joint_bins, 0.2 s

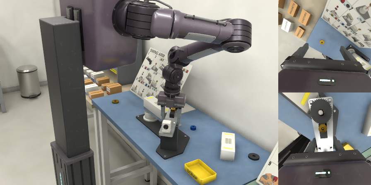R joints 80 32 -119 118 -62 -23 -47, 301 -111 138, 0 0 -100, 63 -78 0, 56. L joints 108 76 -123 97 -74 2 -47, 426 447 252, -1 0 -100, 40 -92 0, 110. Torso joints 921. Base. Camera -475 -977 772, 53 75 -40, 82 -58 -1

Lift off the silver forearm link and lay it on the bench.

135 131 133 136 120 133 135 106 128 128 128 128 128 128 128 255 128 128 128 128
